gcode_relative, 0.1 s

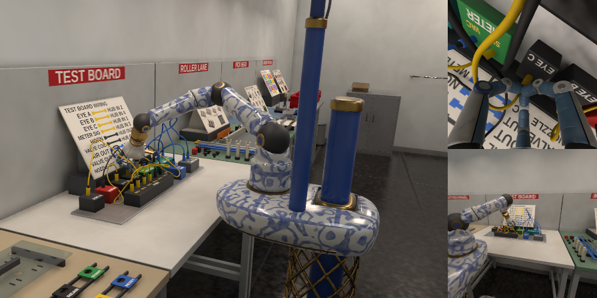R 683 -96 89, 44 -26 -86, 9 96 -25, 1, tips 0 -8 134, 5 4 129, -8 9 135. Base. Camera -198 1274 597, 31 -92 -25, -94 -33 5

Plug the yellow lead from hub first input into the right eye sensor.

G91 G1 X0.0 Y0.0 Z0.0 A0.0 B0.0 C0.0 S2.5
